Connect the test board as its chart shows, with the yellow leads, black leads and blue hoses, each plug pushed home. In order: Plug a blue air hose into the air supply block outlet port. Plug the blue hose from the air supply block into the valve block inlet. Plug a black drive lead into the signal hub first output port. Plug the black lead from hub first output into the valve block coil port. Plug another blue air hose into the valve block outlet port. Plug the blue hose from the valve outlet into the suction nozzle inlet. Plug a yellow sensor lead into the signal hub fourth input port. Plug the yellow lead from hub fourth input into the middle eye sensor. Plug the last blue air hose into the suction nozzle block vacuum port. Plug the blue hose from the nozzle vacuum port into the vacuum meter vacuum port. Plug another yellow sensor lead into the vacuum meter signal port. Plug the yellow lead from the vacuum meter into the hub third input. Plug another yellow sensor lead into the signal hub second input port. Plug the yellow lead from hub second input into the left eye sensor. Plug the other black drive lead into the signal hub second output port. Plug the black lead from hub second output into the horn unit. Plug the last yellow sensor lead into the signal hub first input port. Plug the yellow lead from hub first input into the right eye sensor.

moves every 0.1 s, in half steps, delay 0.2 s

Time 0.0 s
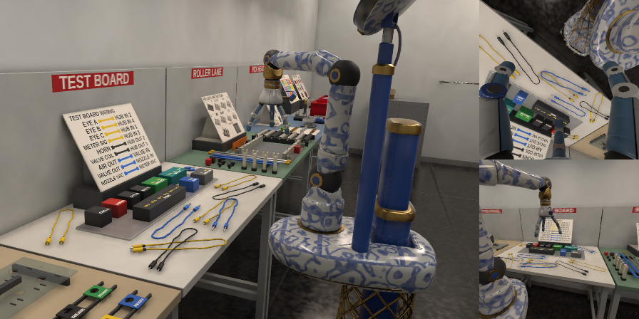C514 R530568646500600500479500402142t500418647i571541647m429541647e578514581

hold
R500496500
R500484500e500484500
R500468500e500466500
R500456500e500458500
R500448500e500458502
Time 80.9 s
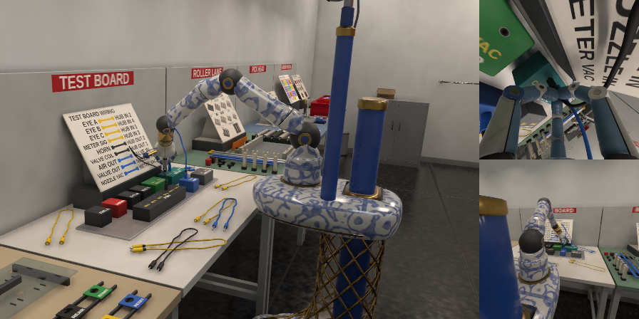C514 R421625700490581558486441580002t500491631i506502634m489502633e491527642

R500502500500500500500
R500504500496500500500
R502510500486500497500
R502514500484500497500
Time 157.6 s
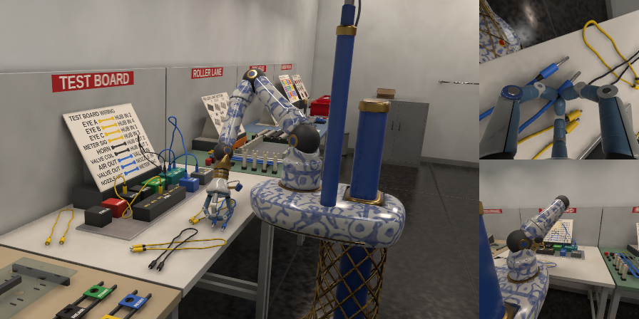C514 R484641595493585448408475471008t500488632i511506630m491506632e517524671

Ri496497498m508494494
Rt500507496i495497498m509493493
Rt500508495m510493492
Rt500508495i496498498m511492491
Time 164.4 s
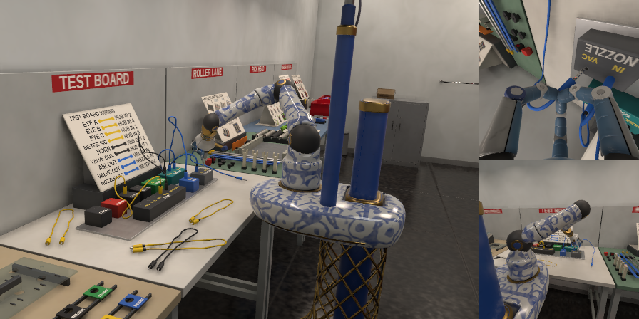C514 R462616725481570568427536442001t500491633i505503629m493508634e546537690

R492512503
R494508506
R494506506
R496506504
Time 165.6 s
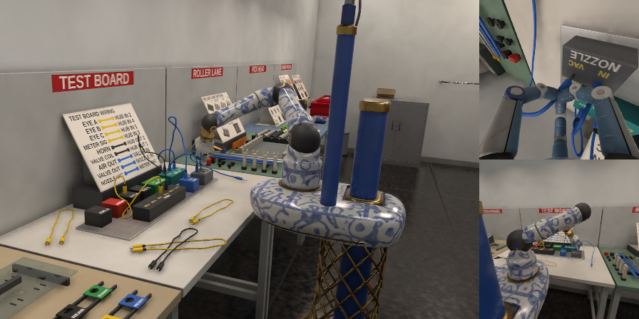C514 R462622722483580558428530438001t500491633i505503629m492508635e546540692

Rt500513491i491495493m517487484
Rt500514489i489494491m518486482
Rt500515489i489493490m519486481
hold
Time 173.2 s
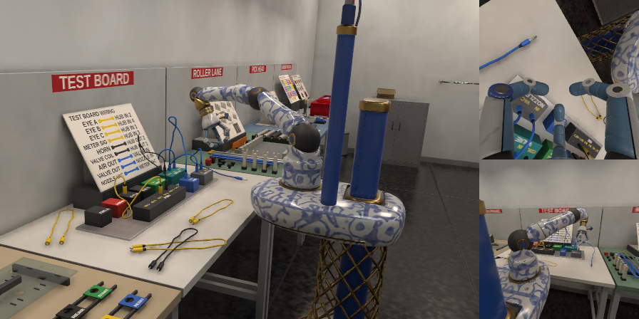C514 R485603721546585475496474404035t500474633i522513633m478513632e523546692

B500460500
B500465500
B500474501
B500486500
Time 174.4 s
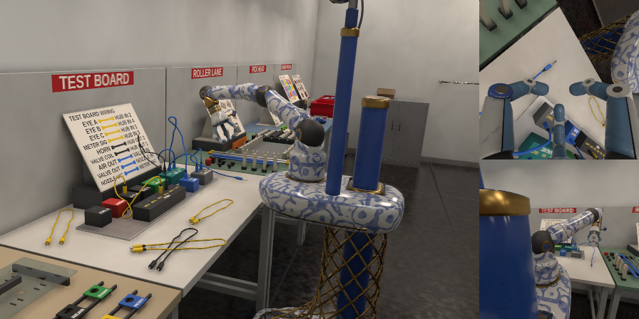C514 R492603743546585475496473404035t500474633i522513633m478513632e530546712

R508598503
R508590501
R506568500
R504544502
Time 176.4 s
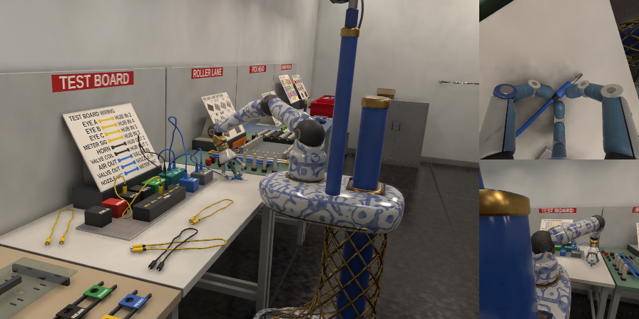C514 R504648738546585476498475403022t500481631i517510632m484510631e537555718

Rt500504501i496498500m503498501
Rt500504501
Rt500504501i500499500m503497501
Rt500504500i501500500m503497500
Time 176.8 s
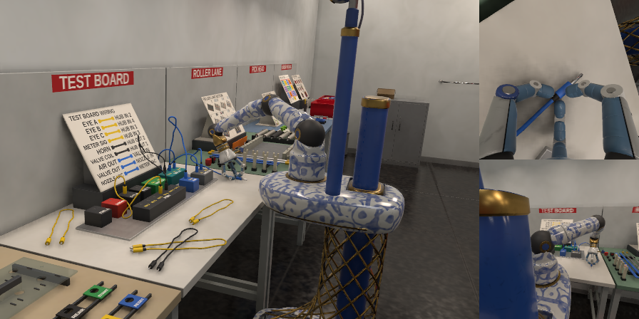C514 R504648738546586477498475403018t500484632i516510632m486509632e537555718

Rm504497500
Rt500504500m504497500
Rt500501499i498498499m502498498
Rt500502498i495497497m503497496
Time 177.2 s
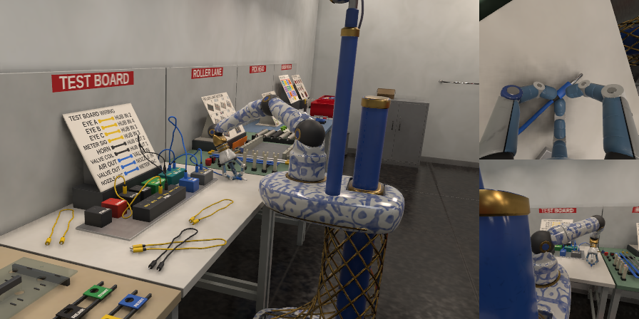C514 R504648738546585476498474403014t500488632i517510632m490507633e537555718

R502498498
R502488498i496498499
R502470500
R502456500t500503498m504496498
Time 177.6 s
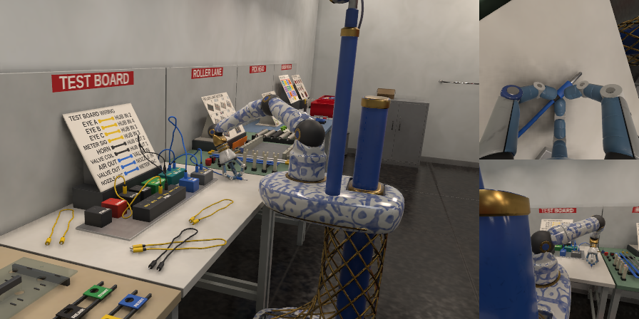C514 R504647738546585476498474403011t500488632i513508630m490507631e537555718

R500452500t500504498i497498499m505496498
R498454502i496498498m505496497
R500472500t500505497i496497497m506495495
Rt500506497i496497498m507494495
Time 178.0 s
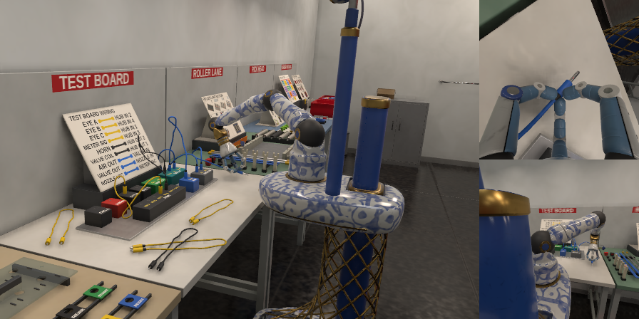C514 R504637738546585476498474403008t500488632i511507630m491507632e539548717

R500500500t500507496i496497498m508494494
Ri496498498m509493493
Rt500508495i495497498m510493492
Rt500507496i497499499m509492493
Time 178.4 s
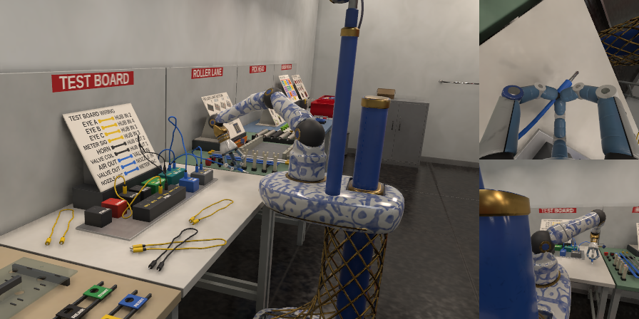C514 R504636738546585476497474403004t500490632i508504628m492507632e539548717

Ri499500500
Rt500508495i497499499m510491492
R489492481506502504500t500509494i496498497m512490490
R470478446517506515500i495497497e525444488
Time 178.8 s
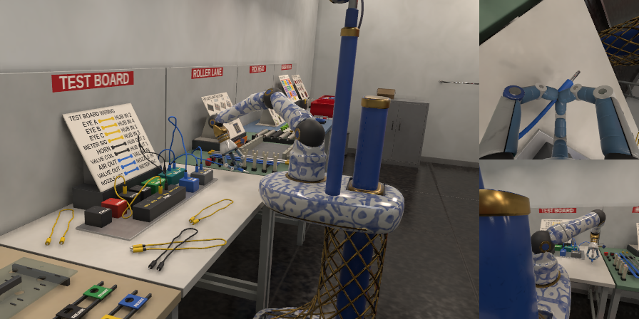C514 R504636738546585476498474403003t500490632i506504627m492508632e539548717

R460466421522510524500t500510494m513489489
R460462417522512526500t500511492i493496495m515488487
R460464417522514528500t500512492i492496495m516488486
R458464417522514528500t500513491i491495494m517487485
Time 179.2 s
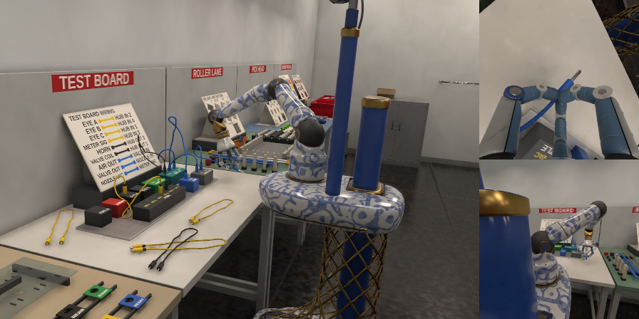C514 R496630723532594487494489401002t500491632i506503627m493508633e544532712

R460462417520514528500t500514490i491495493m517486483
R460462417518514527500i490494493e512432449
R458462417518514529500e508436442
R458462417518512529500e501436432
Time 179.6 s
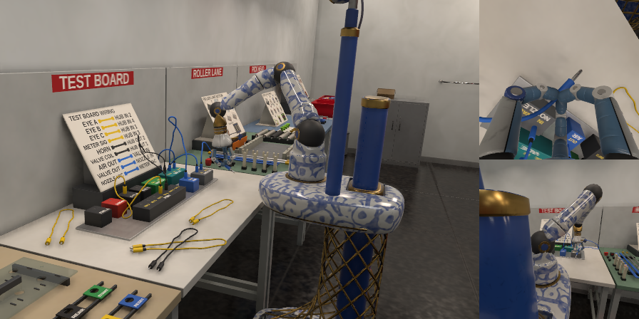C514 R486623705511599502485503401001t500491633i506503628m493508634e547516700

R458464417518512529500i490494492m518486482e496442423
R454466418516512529500
R450470424516510527500t500513491i491495494m516487485
R441476429516508525500t500514489i490494492m518486482
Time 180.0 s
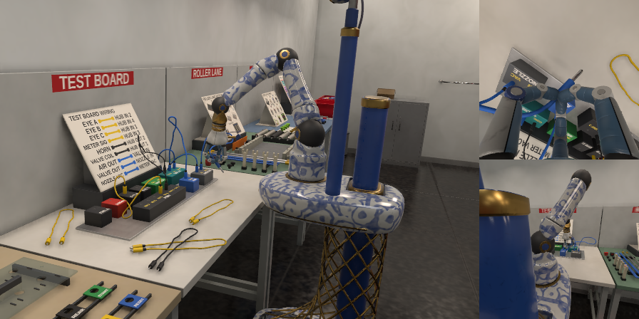C514 R476615687490598516473513404001t500491633i506503628m493508634e545503684

R431480435516508523500t500511492i494497496m514488487
R424484442519506519500i493496496
R417486452519504517500t500513491i492495494m516487485e438516473
R411488463519504517500t500514490i490494493m517486483e435526483
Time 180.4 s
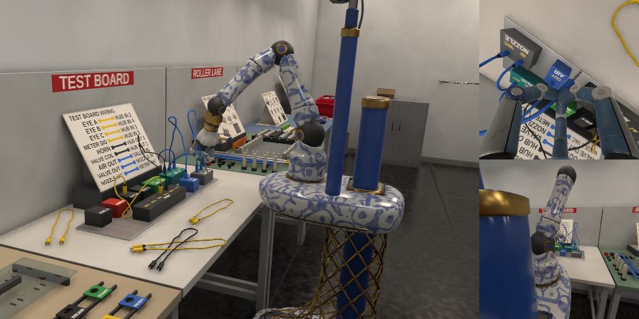C514 R461610673475592530465521409001t500491633i506503628m493508634e535500670

R407490481519504517500t500515489i490494492m518486482
R408492501517502517500m518485482
R410494523517504515500i489494491
R413500541517504515500
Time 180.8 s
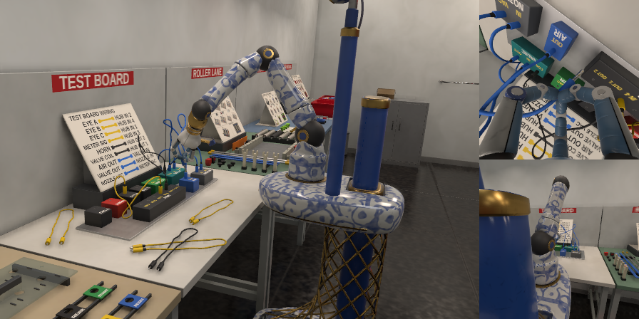C514 R440608669465584543460528413001t500492633i505504628m493508634e521506667

R418508546517504513500
R426518545515504511500e449550506
R439528535511502511500e455550509
R456532529510500507500m519485481
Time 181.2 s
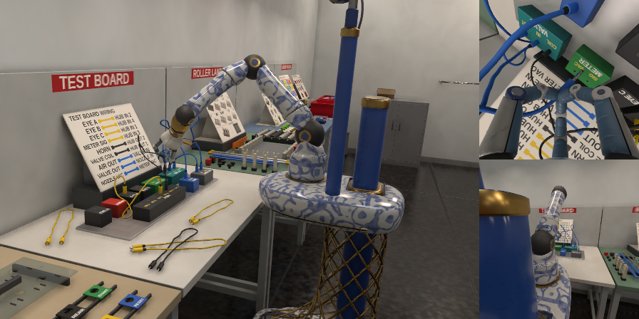C514 R422609678460575553454534418001t500492633i505504628m493508634e509516667

R472528520506500504500
R485522513
R493514508502500502500t500513490i491494493m517486484
Rt500511492i494496495m514488487
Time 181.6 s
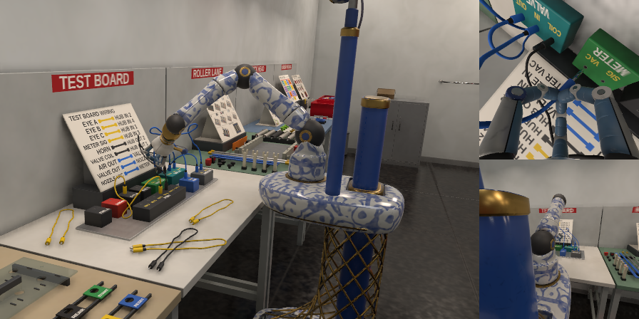C514 R414615682458571556452535419001t500492633i506504628m493508634e503524667

R500502502
hold
R500500502
hold
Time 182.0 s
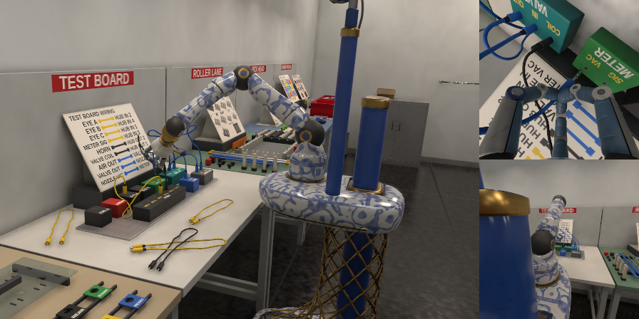C514 R414616682457570557452536420001t500492633i506503629m493508634e503524667

hold
R502498502
hold
R500500502
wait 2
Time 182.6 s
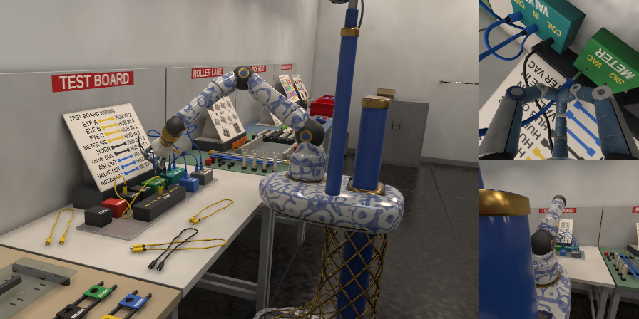C514 R414616683457570557452536420001t500492633i506503629m493508634e503524667

hold
R502508494
R503516488
R499516492
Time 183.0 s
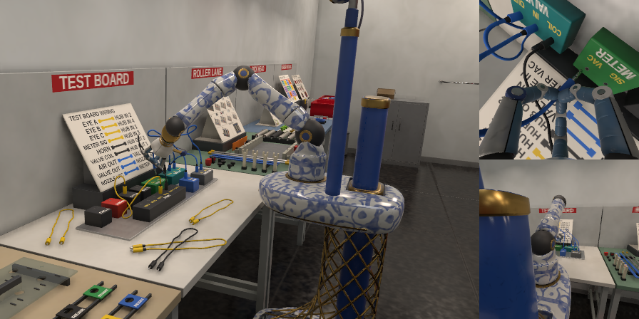C514 R414617682457570557452536420001t500492633i506503629m493508634e503524667

R494512498
R492510501
R492508503
R492506503
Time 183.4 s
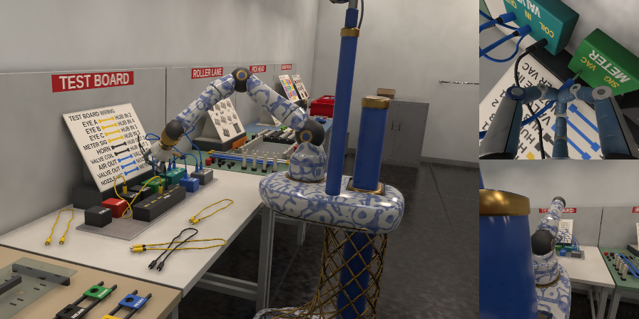C514 R413620682457571557452536420001t500492633i506503629m493508634e501527667

R496508502
R502508498492500495500
R510504495487500489500
R515504493485500487500i493496495
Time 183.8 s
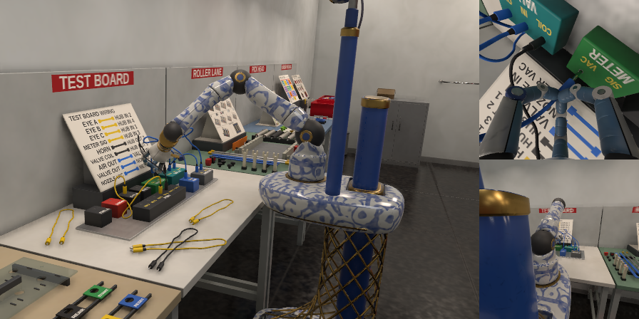C514 R412621682459572555452535419001t500492633i506503629m493508634e500528667

R513504493485500489500
R508502495488500493500t500512491i492495494m515487485
Rt500513490i491495492m517486483
Rt500515489i489494491m519485481
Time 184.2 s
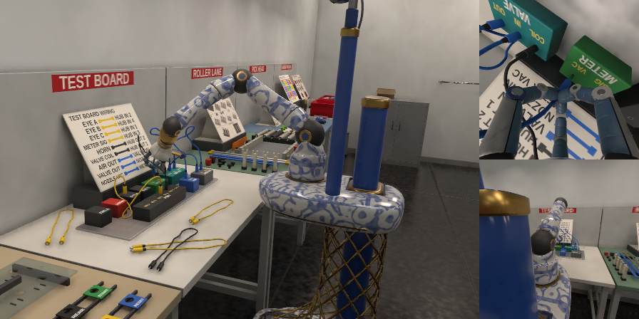C514 R415622680464580548455530416001t500492633i506503629m493508635e502527670

Rt500515488i489493490
hold
Rm520485480
hold
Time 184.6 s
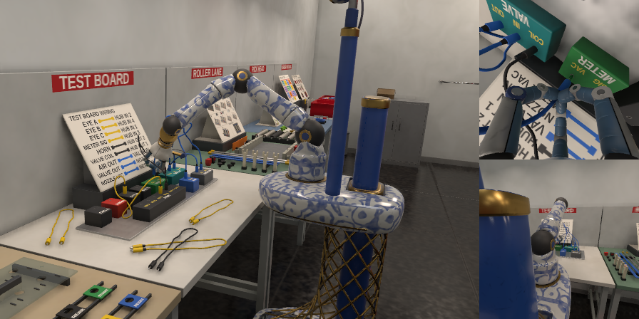C514 R415622680464581547455529416001t500492633i505503629m493508635e502527671

hold
hold
hold
R500508500492500493500
R500516500487500489500
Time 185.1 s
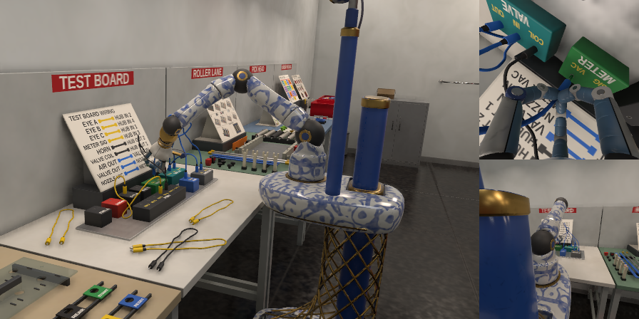C514 R415622680464581547455529416001t500492633i505503629m493508635e502527671

R500520500489500489500
R500518500492500493500
R502522498
R500526498
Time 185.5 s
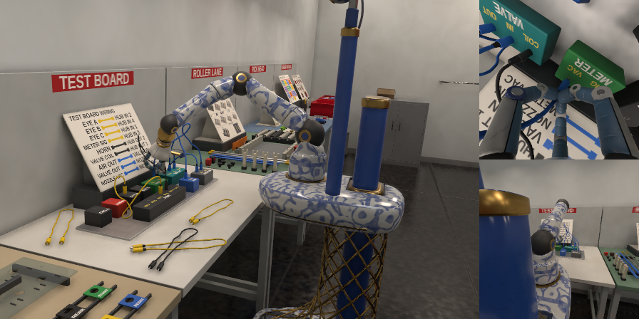C514 R415625680469586541456526414001t500491633i505503629m492508635e501530673

R500528498
R500526500498500498500
R502524500
hold
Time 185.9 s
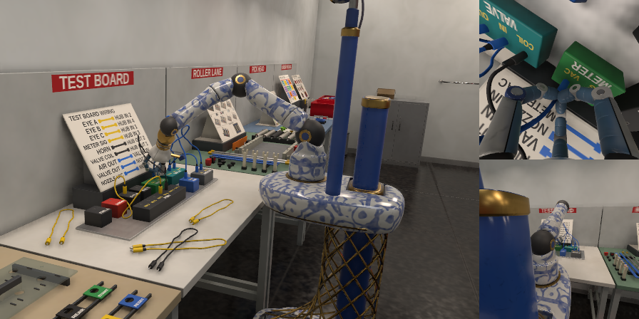C514 R415627680469586541456525414001t500491633i505503628m492508635e500532673

hold
R502514500
R502506500t500516489i490494492m520486481
R502504500t500512492i493496496m515488486e499506508
R502504500500500498500t500504496i500500501m506494493
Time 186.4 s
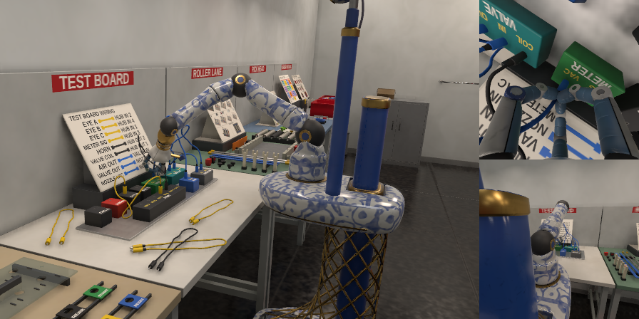C514 R415627680469586540456525413001t500491633i505503628m492508635e501532673

Rt500493499i509505504m494500497
Rt500489500i511506504m491502497
Rt500488500m490502498
Rt500494500
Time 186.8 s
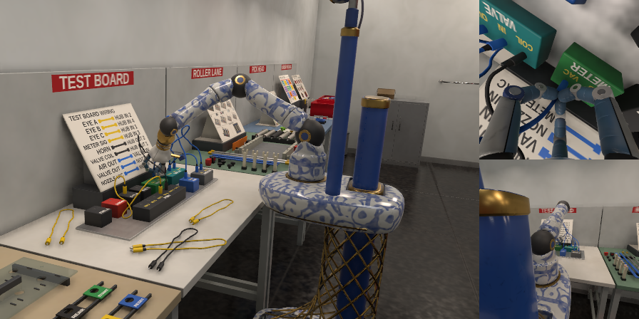C514 R415628680470587540457525413011t500486632i511506631m489507632e500532674

Rt500499499m498501500
R500496500t500499500i503502500m499501501
R500490498t500496500i505503499m497503500
R502482496i505503500
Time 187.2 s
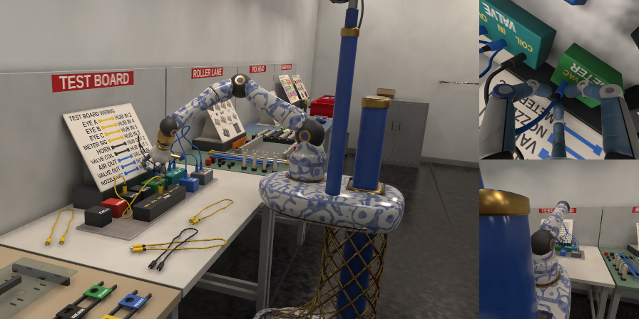C514 R415628680470587540457525413023t500480632i516509633m482510632e501532674

R509466493m497502500
R513448487
R520440475t500494500i506503500m494503500
R525440466t500498500i502501500m498501500
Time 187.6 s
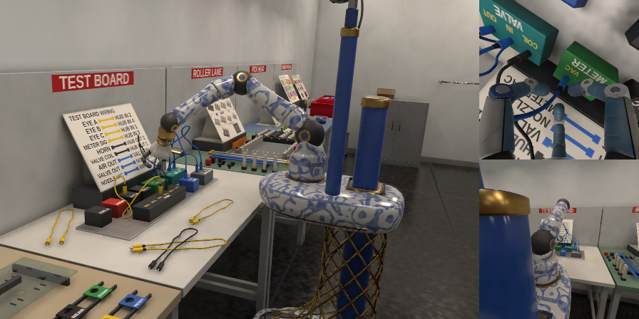C514 R417620678470586540457525413032t500476632i521512633m479512632e503527673

R527440462t500494500i506504500m494503500
R531442462498502500500t500499500i501501500m499501500e531462492
R543452465490506499500t500494502i506504503m494504503
R557462466482510501500i504502502m496502502
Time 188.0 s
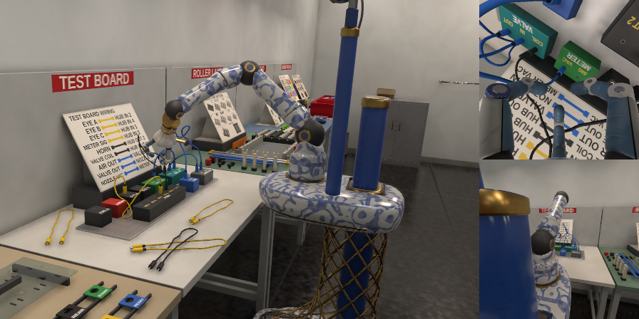C514 R422608671469586540457525413042t500471632i525514633m475514632e508519670

R569474465476514500500t500493506i508504507m492504508
R577482462472516500500t500496505i503501502m497501503
R579488462468518500500t500499501m499501501
R579494464466520499500t500503497i497499496m503499496
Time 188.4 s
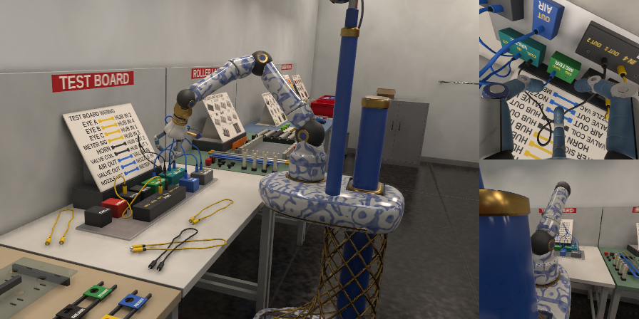C514 R437601661471592528448510415057t500464638i532518638m468518638e522507671

R565504461466520497500t500505495i497499500m503499500e547480516
R549514458466520495500t500508495i493496499m506496499e527494520
R534526454468520494500t500501498i499499499m501499499e508506521
R524534452468520494500t500502500i494496496m506496496
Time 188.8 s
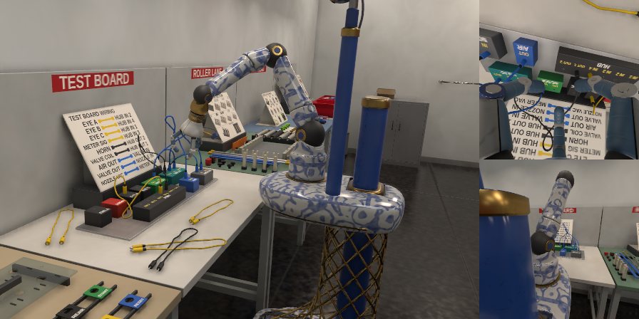C514 R452602651474596509435490424049t500469633i528517636m471517637e533501672

R518538453466520493500t500496502i502501498m498501498
R518540453466520493500t500500501i502501500m498501500
R518540451468520494500t500501499i501501499m500501499
R518540451469520492500t500501499i498499499m502499499
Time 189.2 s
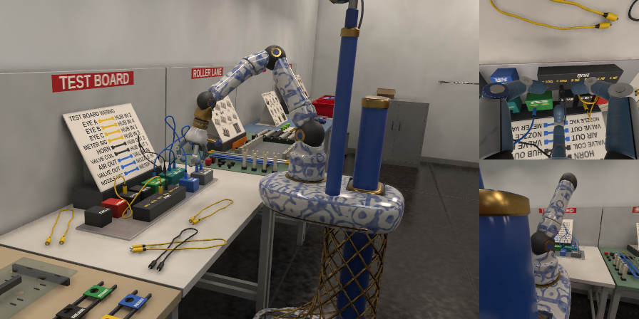C514 R457610640478597490424477439046t500468634i527515634m473515634e531505677

R518540453469520490500i499500499m501500499
R517540455471518490500t500507497i491495496m508495496
R518538453471518490500t500503500i498499500m502499500
R520538451469518488500i498499500m502499500
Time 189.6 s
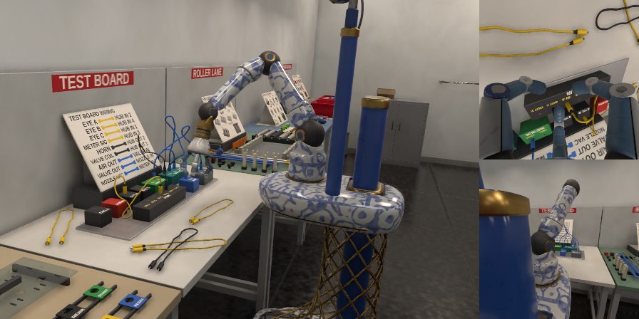C514 R460618630482595473415471456044t500470633i526515633m474515633e527509681

R519538455471518488500t500501500i499500500m501499500
R517534461475516488500t500499500i500500501m500500501
R512526469481512491500t500502499i497498499m503498499
R508518479486506493500t500500501i501500501m500500501
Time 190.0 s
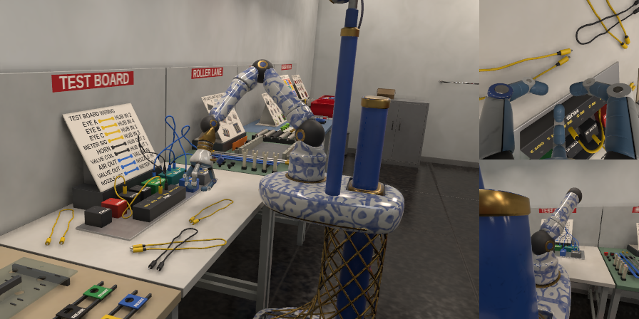C514 R465627618486588454407472477035t500474632i522513632m478513632e521520688

hold
R502502498498502500500m499501500
hold
hold
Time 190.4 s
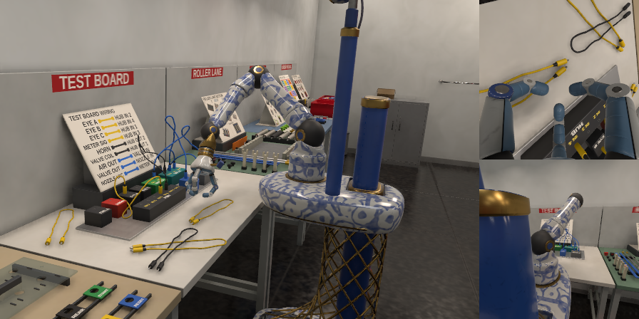C514 R466629614487585449405474481035t500474633i522513633m478513633e519524690

R495526488t500503500i497498500m502498500
R492554473t500506500i495497500m504497501
R490560469m504498501
R494552471t500501499i498499499m502499499
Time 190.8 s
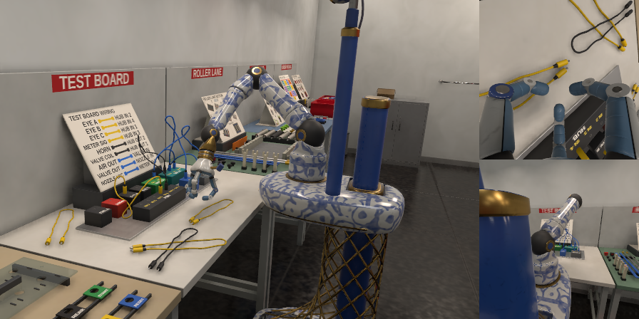C514 R465635611487585449405474482031t500476633i520512633m479512633e514527688

R498540476t500504497i493496496m507496496
R497530482t500500499i498499499m503498499
R497526488t500504498i494496497m507496497
R497526492t500499502i503502502m497502502
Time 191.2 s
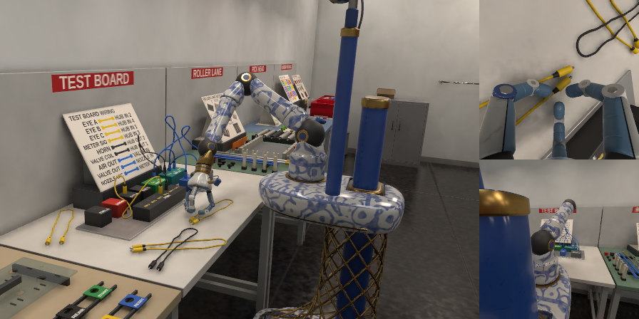C514 R464645606487585449405474482020t500481631i515508631m485509631e506532682

R496520494
R498514496
R498514496t500497503m498501501
Rt500501503i498499501m501499501
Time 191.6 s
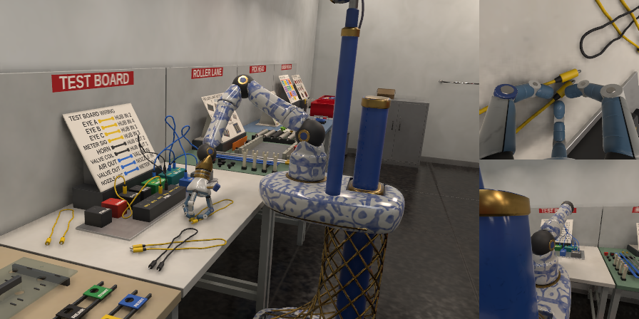C514 R464648605487585449405474481021t500482631i517510632m484510632e503533680

Rt500503502i496498500m503498501
Rt500504502
Rt500504501i500500499m503497500
Rt500503501m504497500
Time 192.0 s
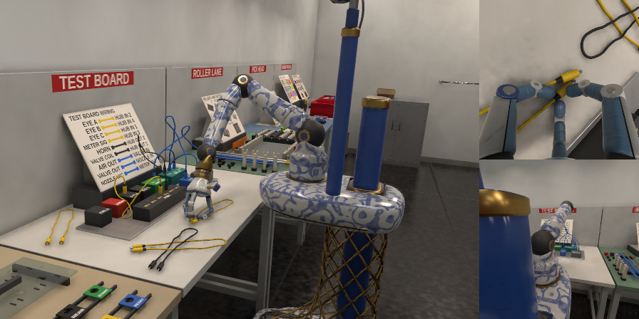C514 R464648605487585450405475481017t500485631i517510633m487509633e503533680

Rt500503501m504497500
Ri500500501
Rt500502502i500501501m498499500
Rt500501500i496498498m503496497
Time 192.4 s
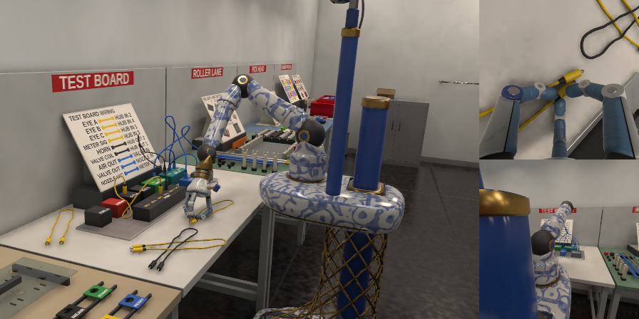C514 R464648605487585450405475482013t500489631i517510632m490508633e503533679

Ri495497498m504496497
Rt500501499
Rm505496497
hold
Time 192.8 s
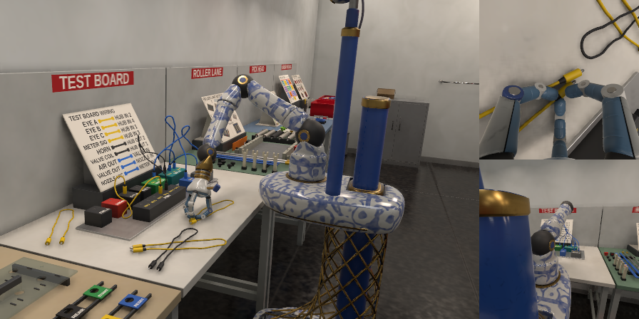C514 R464648605487585450405474482012t500489631i516509631m490507632e503533680

Rm505496497
Rt500503499i496498499m506495496
hold
R498510498t500504498i495498498m507495495
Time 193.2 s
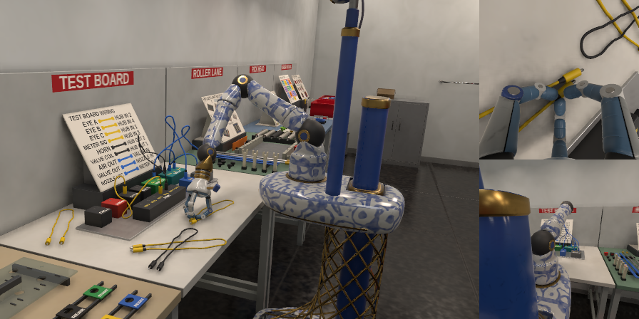C514 R464648605487585449405474482010t500489631i515508630m490507632e503533680

R498502498
R498492498t500505498i494497498m508494494
R498476498t500506497i495497498m509493493
R498462498i495497498m509493493
